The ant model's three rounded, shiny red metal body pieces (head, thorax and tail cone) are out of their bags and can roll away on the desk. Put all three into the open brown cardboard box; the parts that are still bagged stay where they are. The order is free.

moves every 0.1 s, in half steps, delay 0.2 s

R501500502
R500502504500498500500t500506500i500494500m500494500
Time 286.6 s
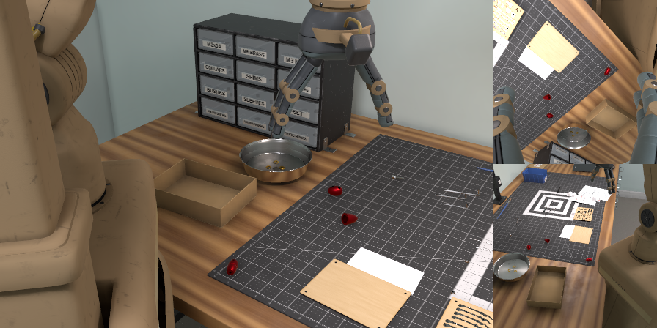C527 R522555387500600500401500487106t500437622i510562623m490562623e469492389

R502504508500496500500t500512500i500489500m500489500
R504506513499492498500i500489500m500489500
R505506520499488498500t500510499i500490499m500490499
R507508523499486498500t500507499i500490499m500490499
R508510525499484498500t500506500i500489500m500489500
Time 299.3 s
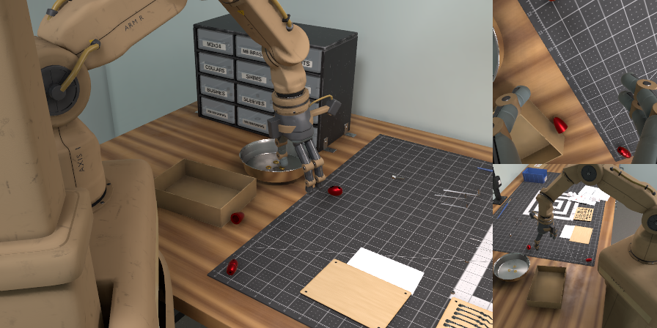C527 R520608454512599506544500410080t500452623i510546623m490546623e482519423

R482500495496516506500t500507500i500488500m500488500
R480502496497516508500t500508500i500488500m500488500
R479502497497518508500t500509500i500489500m500488500
R479502497497518508500t500509500i500495500m500495500
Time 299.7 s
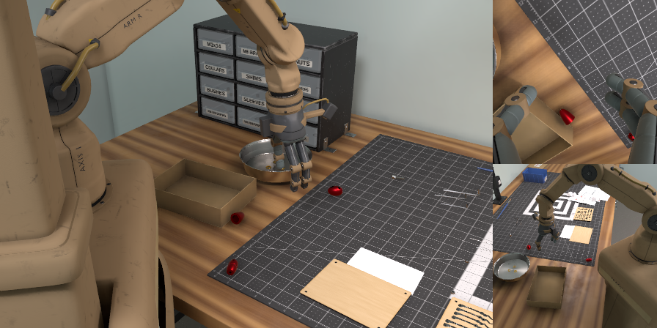C527 R517608453509600503533500406060t500458623i510533623m490533623e481518424

R479502497496516506500t500508500i500495500m500495500
R480502496496516506500t500509500
R481502498495518509500t500501499
R481504498495518509500t500505499i500495499m500495499
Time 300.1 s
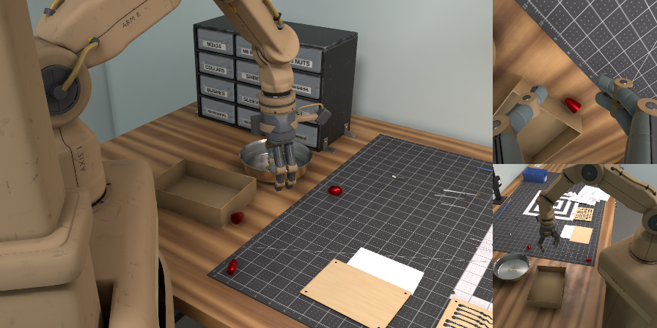C527 R512609452504600500523499403044t500467623i510526623m490526623e480518425

R480506496496516506500i500499500m500499500
R480506496496516506500i500498499m500498499
R479504497497518508500t500501500i500502500m500502500
R479504499497518508500t500502500
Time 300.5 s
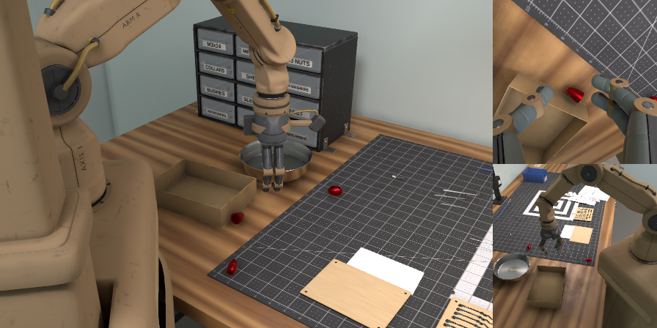C527 R508610451498600497508497400034t500473622i510522623m490522623e480518425

R482506500497518508500
R484508499496516506500
R483508497496516506500
R481510498497518508500
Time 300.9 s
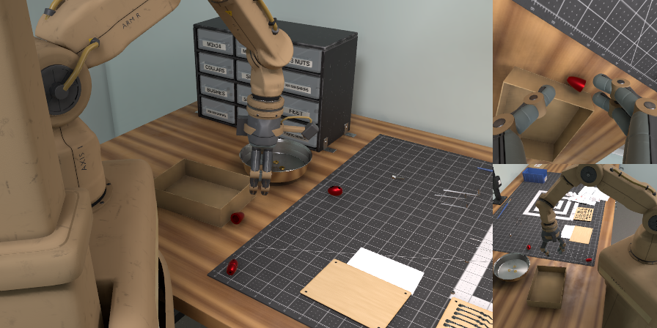C527 R503611450492600495495495400034t500475622i510523623m490523623e480518426

R484512499497518508500
R487512500496516506500
R488510499498512505500
R491508500498510505500
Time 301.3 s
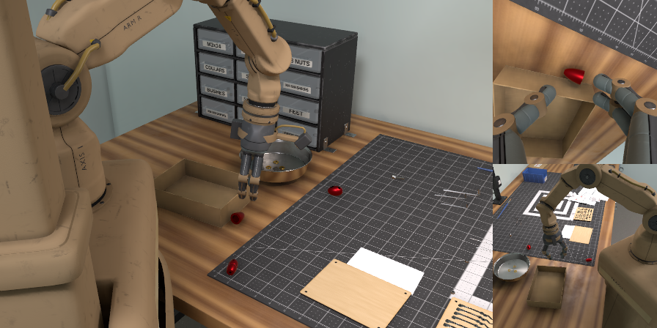C527 R500613450486599494482492402034t500475622i510523623m490523623e480520426

R494508501497510504500
R496508502
R496506502501504502500
R498502501
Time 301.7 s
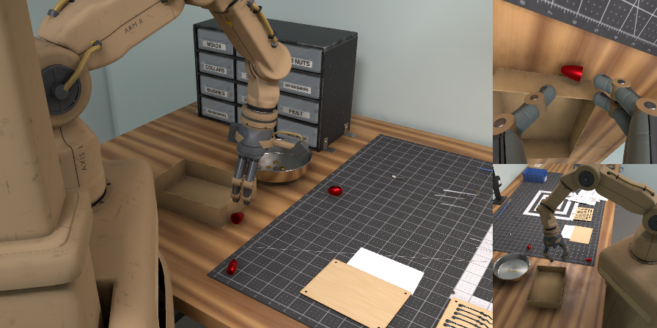C527 R498615449483598494475489404034t500475622i510523623m490523623e480521427

hold
hold
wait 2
R500504500
R500508500
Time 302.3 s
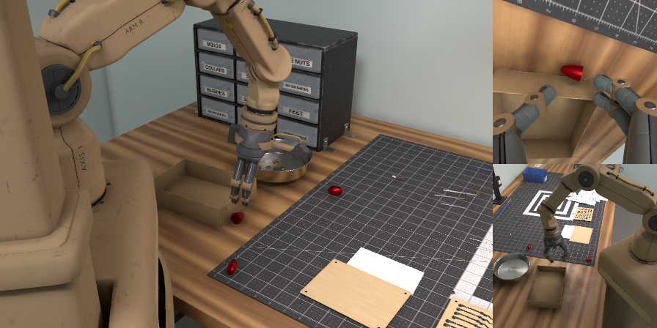C527 R497615449482598494474490404034t500475622i510523623m490523623e481522427

R501510502
R499510503
R498512501
R498512501
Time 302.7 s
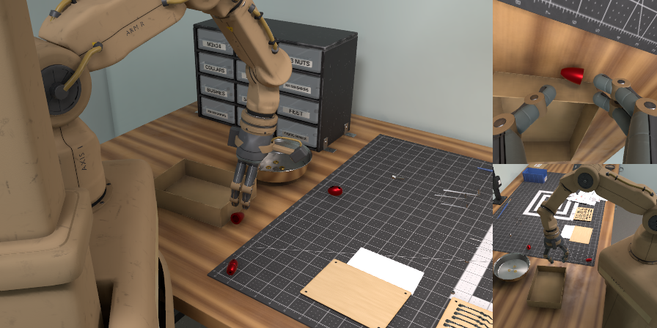C527 R497617449482598494474490404034t500475622i510523623m490523623e481523427

R498512501
R498510501
R498510501
R499512503
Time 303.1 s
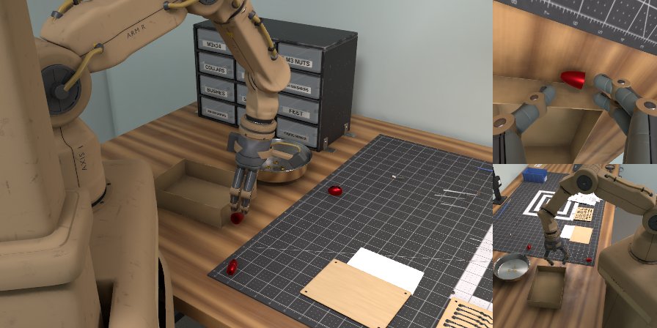C527 R497620449482598494474490404034t500475622i510523623m490523623e481524428

R499512503
R498512501
R498512501
R498512501
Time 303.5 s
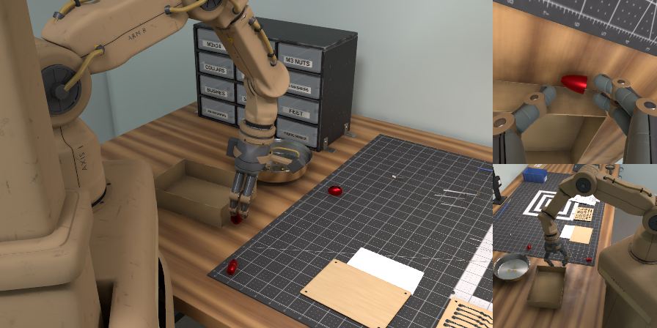C527 R497622450482598494474490404034t500475622i510523623m490523623e481526428

R501512502
R501512502
R498512501
R498510501
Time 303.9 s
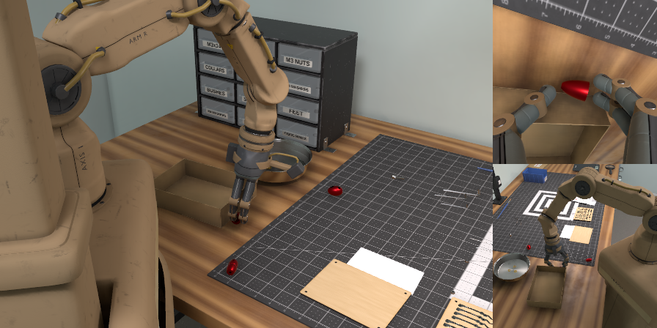C527 R496625450482598494474490404034t500475622i510523623m490523623e482528429

R500508500
R500506500
R500500500
hold
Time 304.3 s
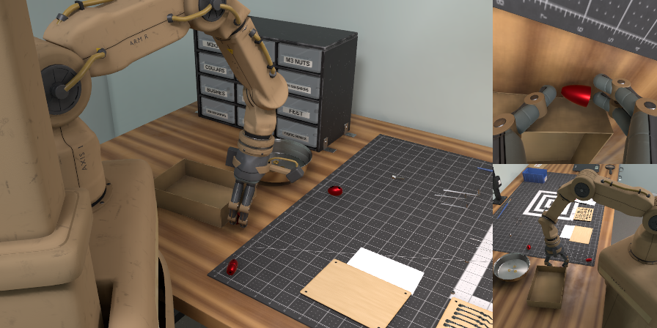C527 R496627450482598495474490404033t500476622i510523623m490523623e482530429

hold
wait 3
R499500503500500496500t500503500i500497500m500497500
R498500501501500493500t500502500i500498500m500498500
R498500501503498492500t500504499i500497499m500497499
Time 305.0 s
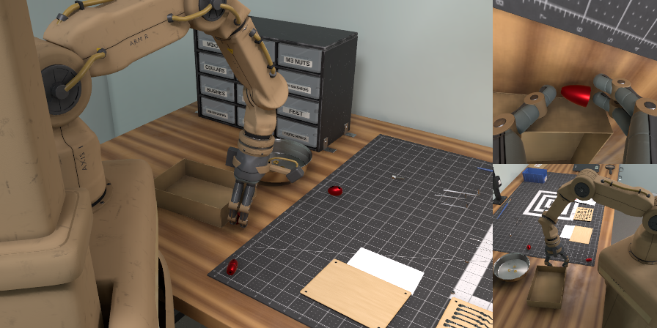C527 R496626450483598494474490404033t500475622i510523623m490523623e482530429

R499500503505498491500t500504499i500497499m500497499
R501502502502500490500t500501500i500499500m500499500
R501502502503500492500t500503500i500498500m500498500
R501500502502498495500t500498501i500502501m500502501
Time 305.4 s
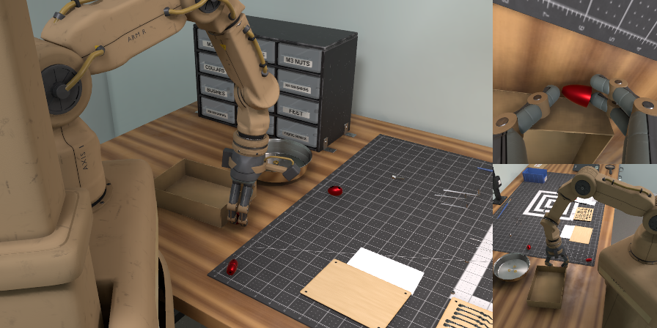C527 R496627450489599497474494404026t500480621i510520622m490520622e481527429

R500500500t500499501i500501501m500501501
hold
hold
Rt500503500i500497500m500497500
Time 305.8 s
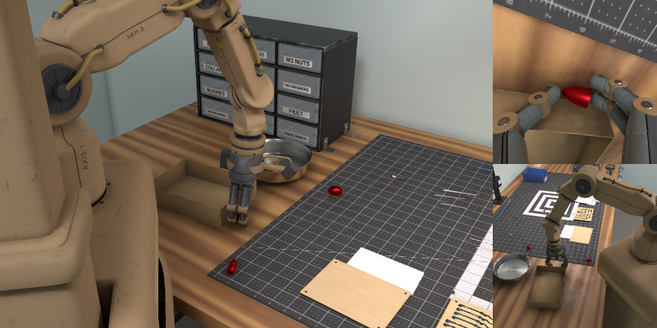C527 R496627450492600497475496403028t500479622i510521623m490521623e480526430

Rt500505500i500494500m500494500
Rt500505500
Rt500505500i500495500m500494500
Rt500500499i500494500m500500499
Rt500500499i500494500
Ri500494500
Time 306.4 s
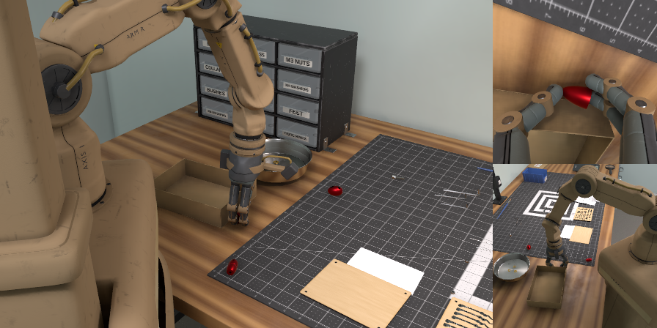C527 R496627450492600497475496403021t500482623i510516623m490518624e480526430

Ri500494500
Ri500494500
Ri500494500
Rt500501500i500498499
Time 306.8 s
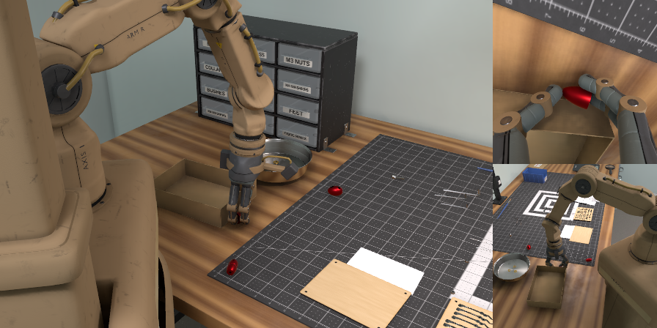C527 R496627450492600497475495403019t500481622i510509624m490519623e480526430

Rt500503499i500499498m500497499
hold
Rt500504499i500499499
hold
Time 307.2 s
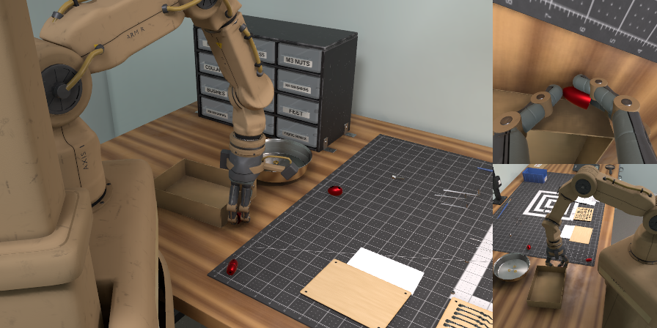C527 R496627450492600497475495403017t500481622i510505623m490519623e480526430

hold
R501496502m500496499
R500494500
R500492500
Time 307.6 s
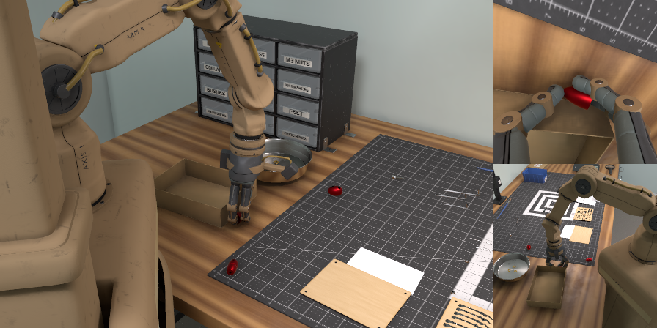C527 R496627450492600497475496403015t500483622i510505622m490519623e480526430

R502490499
R502490499
R500492500
hold
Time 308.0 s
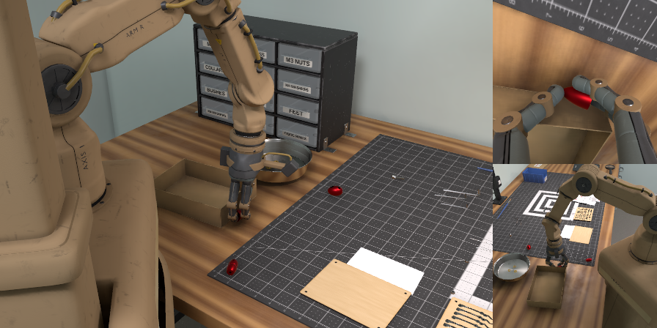C527 R496625450492600497475496403015t500483622i510505622m490519623e480525429

R501498502
hold
Ri500499500
hold
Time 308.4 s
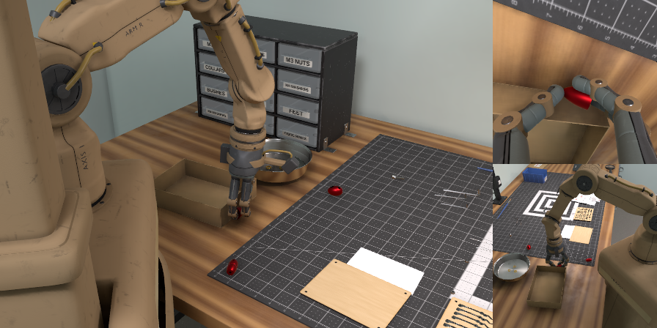C527 R496624450492600497475495403015t500483622i510505622m490519623e480524429

R500496500
R501492502
R501488502m500495499
R501486502
R501480502t500503499
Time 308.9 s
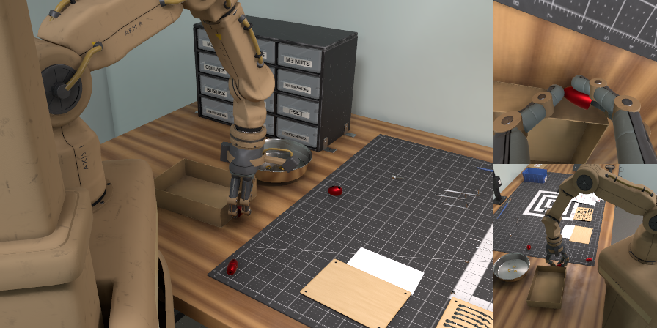C527 R497623450492600497475496403015t500483622i510504622m490519623e479523429

R499476503
R498474505
R495472507
R492472511
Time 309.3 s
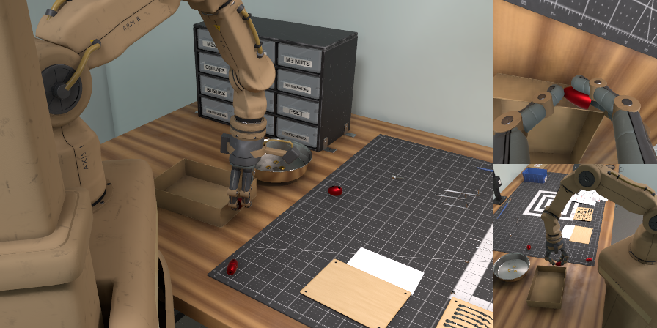C527 R497619450492600497475496403014t500483622i510504622m490519623e478520428

R489474514
R487478520
R484484521
R483492524
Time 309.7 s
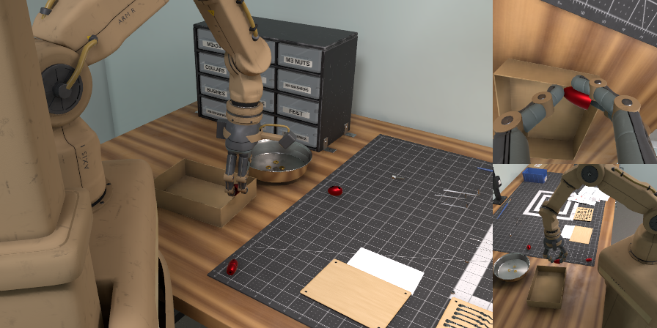C527 R495613452493600497475496403014t500483622i510504622m490519623e476516428

R483498524
R483506524
R484514521
R486520518
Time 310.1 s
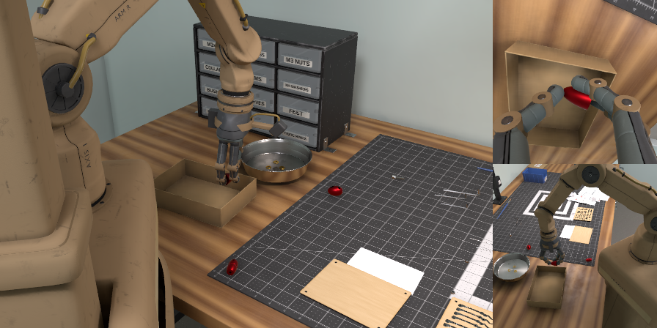C527 R491610457493600497475495403014t500483622i510504622m490519623e473515430

R488522517
R489524514
R492528511
R495530507
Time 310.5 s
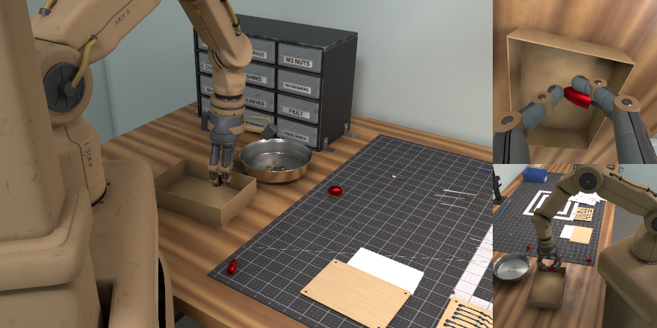C527 R488614461492600497475495403014t500483622i510504622m490519623e472519433

R496528506
R498526505
R499526503
R499522503
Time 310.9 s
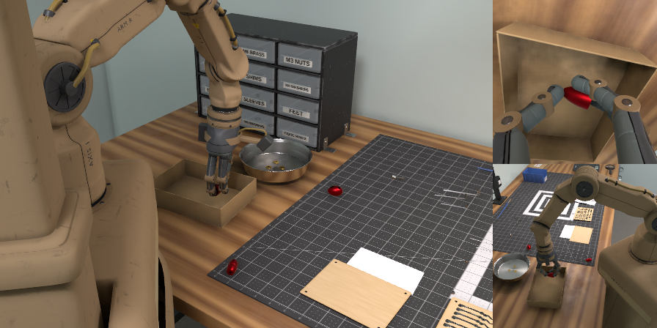C527 R486620463492600497475495403014t500483622i510504622m490519623e472524435

R499518503
R500514500
R500508500
R500504500
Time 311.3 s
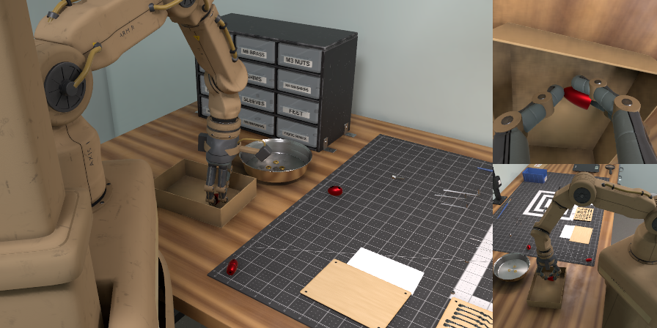C527 R486625463492600497475495403014t500483622i510504622m490519623e472528436

hold
hold
Rm500497499
Rt500501500m500499500
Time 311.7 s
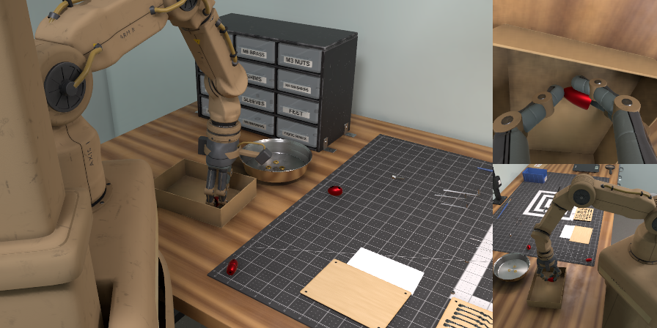C527 R486626463492600497475495403014t500483622i510504622m490519623e472528437

Rt500499500i500501500m500501500
Rt500498500i500502500m500501500
Rt500498500i500503500m500502500
Rt500497500i500503500m500503500
Rt500494500i500508501m500506500
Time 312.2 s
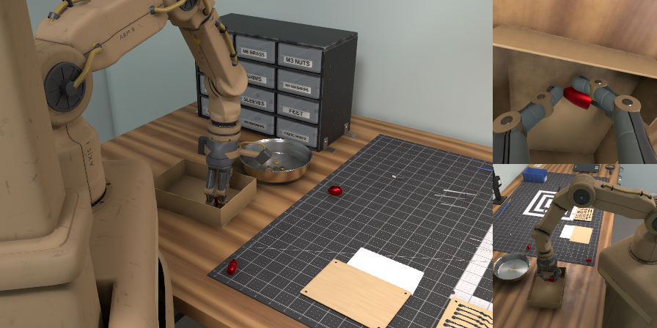C527 R486626463492600497475495403016t500482622i510504622m490520623e472528436

Ri500514501m500505500
Rt500497500i500515501m500502500
Rm500499500
Ri500507500m500498500
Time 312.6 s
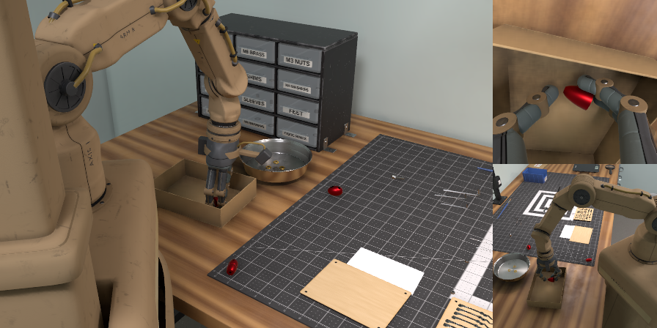C527 R486626463492600497475495403024t500478622i510509622m490524623e472528436

hold
hold
R501496502
R501490502
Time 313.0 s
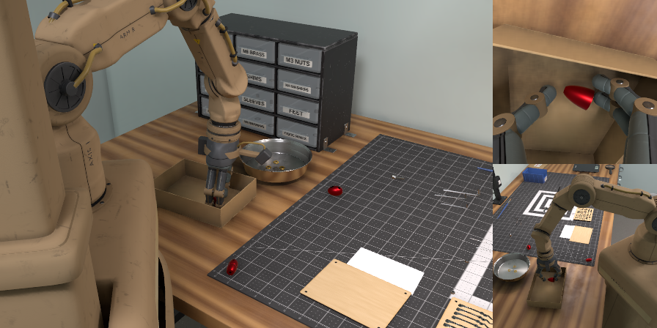C527 R486626463492600497475495403033t500476622i510522623m490524623e472528437

R502482499
R501476497
R502470495
R502466490
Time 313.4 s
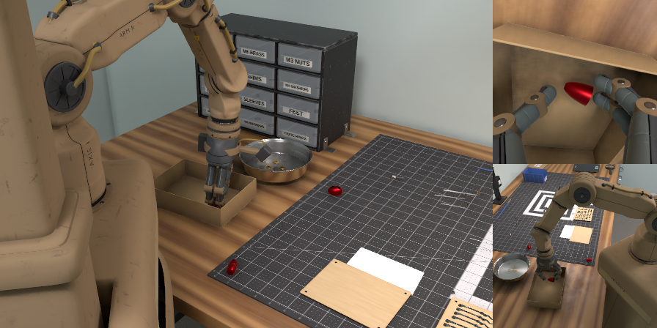C527 R486625463492600497475495403033t500476622i510523623m490523623e472527436

R504464480
R505464473
R505468469499496503500
R507472463499492503500
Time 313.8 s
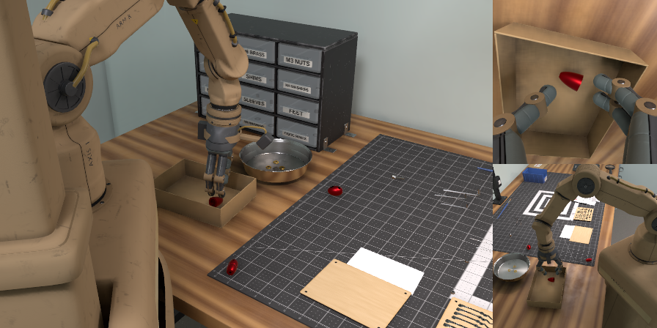C527 R487617460493600498475496403033t500476622i510523623m490523623e472520433

R506476462500492500500
R507478459500492500500
R506482457499490503500
R505486455499490503500
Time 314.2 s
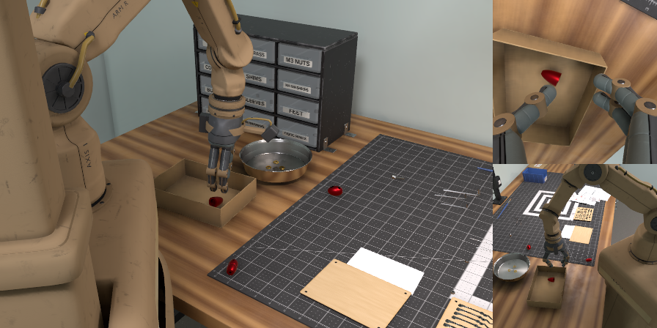C527 R488610453492600498479496402033t500476622i510523623m490523623e472512428

R506490453500492500500
R506492453500492500500
R507496454498492501500
R508500456498492501500
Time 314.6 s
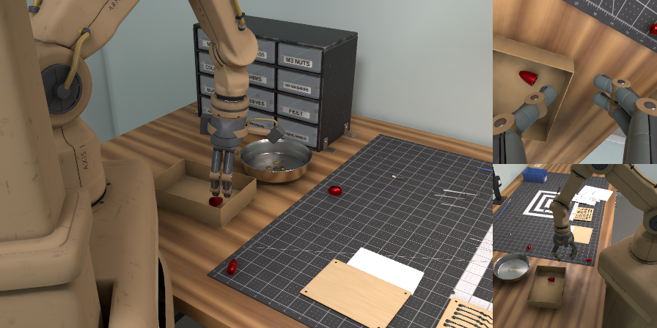C527 R489607443491600498485497401033t500476622i510523623m490523623e473507422

R509504455500490500500
R509506455501490502500
R508510456499492503500
R508512456498492501500
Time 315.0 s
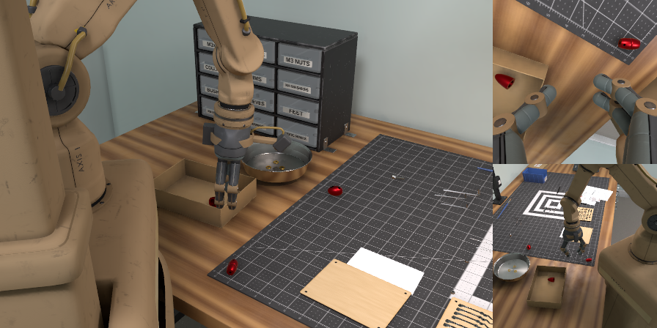C527 R491607432491600498492498400033t500476622i510523623m490523623e475504417

R506516457500492500500
R505520460500492500500
R503522465498492501500
R502522472498492501500
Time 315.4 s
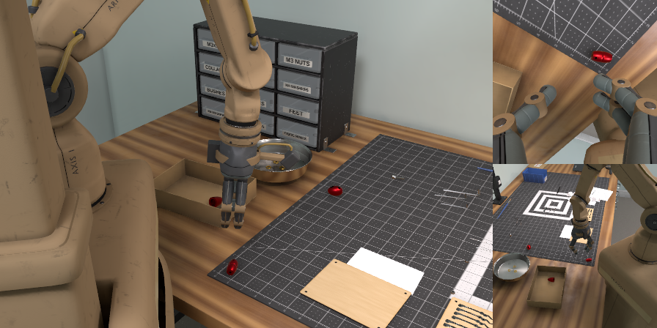C527 R493609424490599498498498400033t500476622i510523623m490523623e479505412

R501522479
R500520487
R500516491
R500512496
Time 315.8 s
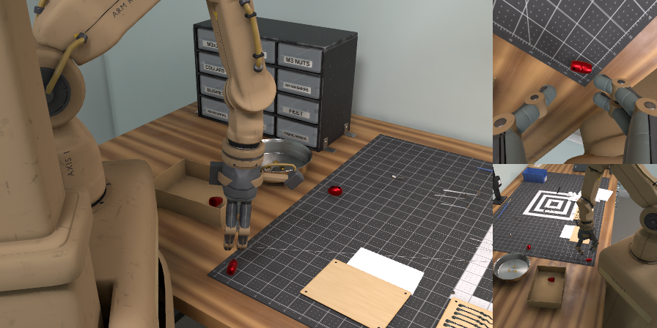C527 R493614416489599498504498400033t500476622i510523623m490523623e483508409

hold
R501502502
hold
hold
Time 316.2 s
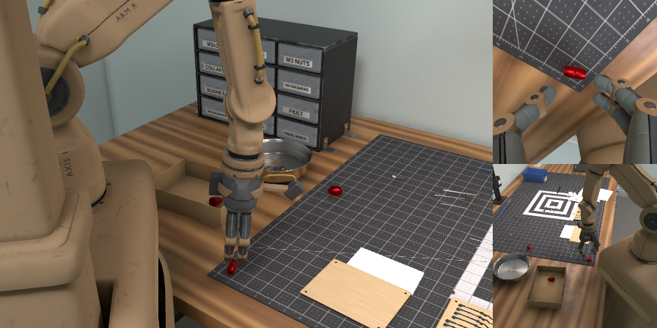C527 R493617414489599498503498400033t500476622i510523623m490523623e485510409

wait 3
R499500503
hold
hold
R501500502
hold
R501502502
R501504502
R500508500
R498510501
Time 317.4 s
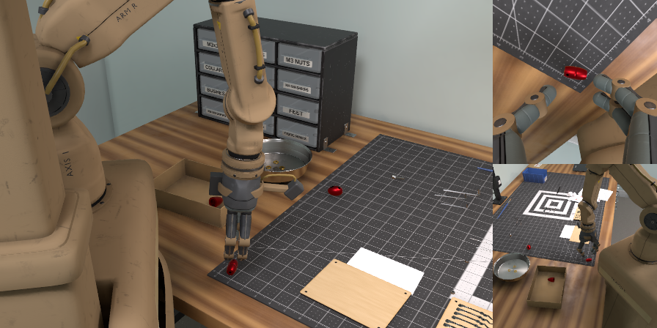C527 R493617415489599498503498400033t500476622i510523623m490523623e485510409

R499510503
R501510502
R501512502
R501512502
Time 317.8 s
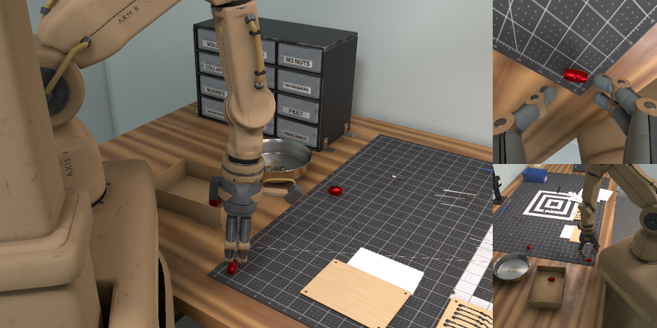C527 R493619415489599498503498400033t500476622i510523623m490523623e486511410

R501512502
R500512500
R500512500
R501512502
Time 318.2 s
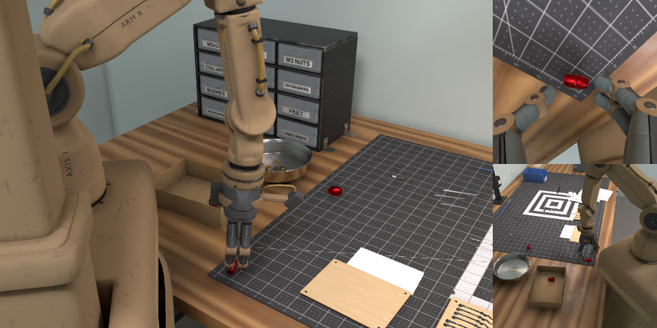C527 R493622415489599498503498400033t500476622i510523623m490523623e487514410

R501510502
R501510502
R500512500
R500510500
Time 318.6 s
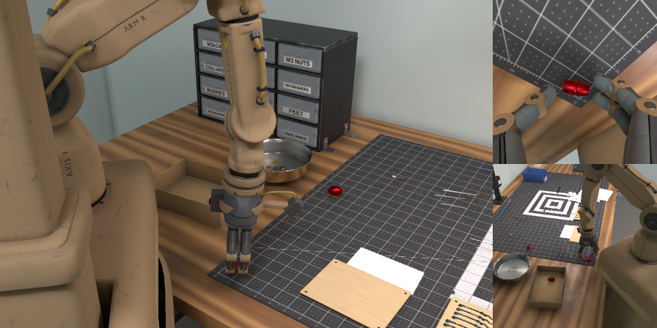C527 R493624414489599498503498400033t500476622i510523623m490523623e488516411

R501506502
R501504502
R501502502
hold
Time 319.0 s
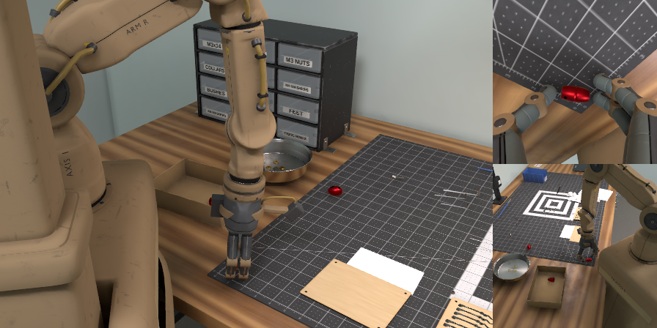C527 R494626414489599498503498400033t500476622i510523623m490523623e489518411

hold
Ri500500501
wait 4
R501502502501500497500i500499500m500499500
R500500500502500495500t500504499i500497499m500497499
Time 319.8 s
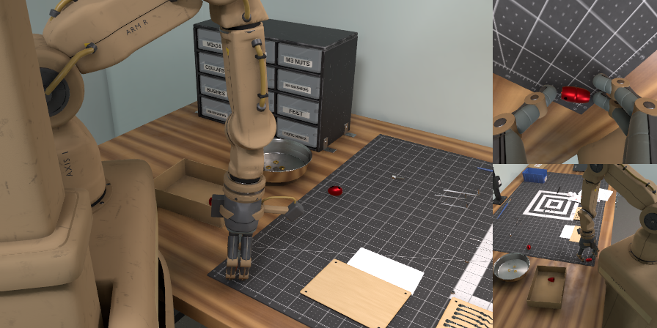C527 R494626414490599498503498400033t500476622i510523623m490523623e489518411

Ri500496499m500496499
Rt500504499
Rt500503500i500497500m500497500
Rt500500501i500500501m500500501
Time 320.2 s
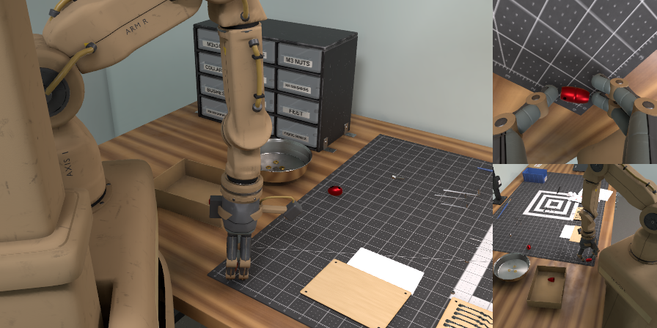C527 R494626414492600498503499400029t500478621i510521623m490521623e489517411

Rt500502501i500497501m500497501
Rt500503501i500496501m500496501
Rt500504500i500495500m500495500
Rt500499500i500495500m500499500
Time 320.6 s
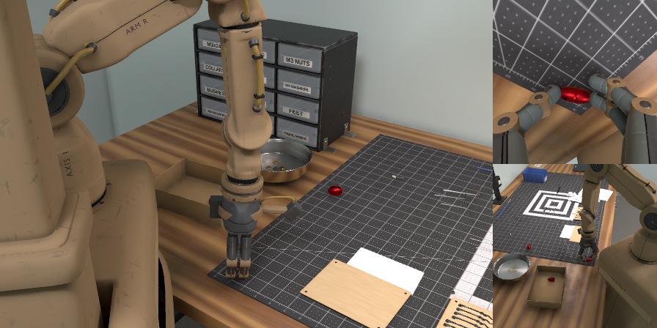C527 R494626414492600498503499400025t500480622i510519623m490520623e489517411

Rt500499500i500494500
Ri500495500
Ri500494500
Ri500494500
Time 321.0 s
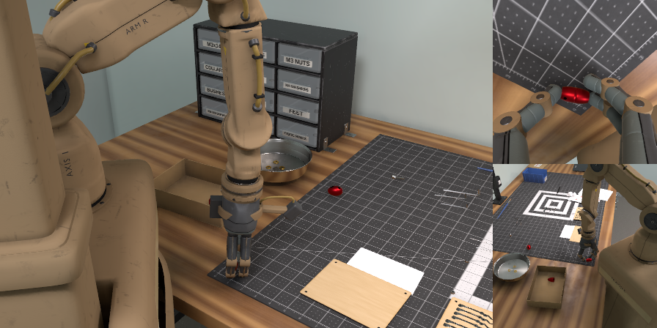C527 R494626414492600498503499400021t500480622i510514623m490518624e489517411

Ri500494500
Ri500494500
Rt500502499i500498499m500497499
Rt500506498i500498498m500495498
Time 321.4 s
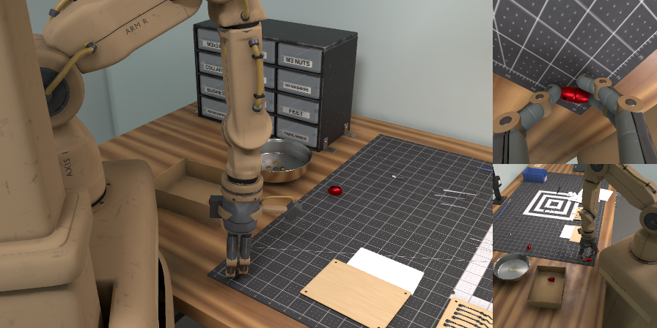C527 R494626414492600498503499400019t500480622i510508624m490518624e489517411

hold
Rt500505499i500499499m500495499
hold
hold
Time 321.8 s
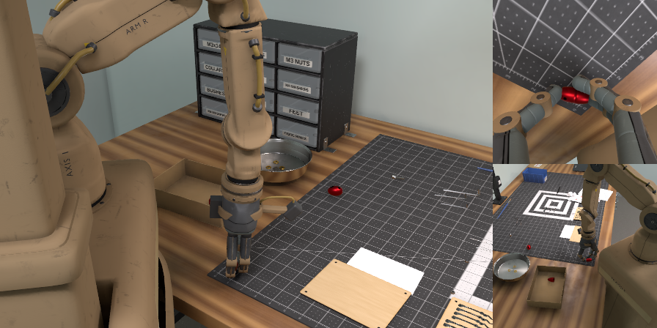C527 R494626414492600498503499400015t500482622i510504622m490517623e489517411

Rt500503499m500494498
hold
hold
R499496503
